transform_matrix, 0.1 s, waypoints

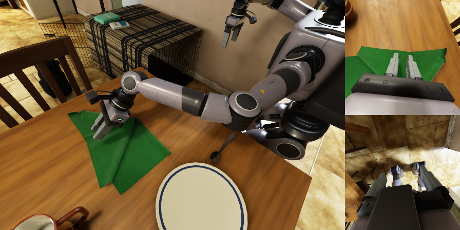R 403 18 889, 0 0 -100, 0 -100 0, 94. L 405 806 834, 24 62 -74, 94 -34 2, 24. Camera 40 888 1278, 42 -51 -75, -73 -68 6
right matrix: 1.000 -0.001 0.000 0.403 -0.001 -1.000 0.001 0.018 0.000 -0.001 -1.000 0.889; gripper: 0.094
left matrix: 0.243 0.940 0.241 0.405 0.704 -0.342 0.623 0.806 0.668 0.018 -0.744 0.834; gripper: 0.024

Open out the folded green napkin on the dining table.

right matrix: 1.000 -0.001 0.001 0.403 -0.001 -1.000 0.000 0.018 0.001 0.000 -1.000 0.889
left matrix: 0.178 0.975 0.135 0.334 0.797 -0.223 0.561 0.822 0.577 0.008 -0.816 0.831
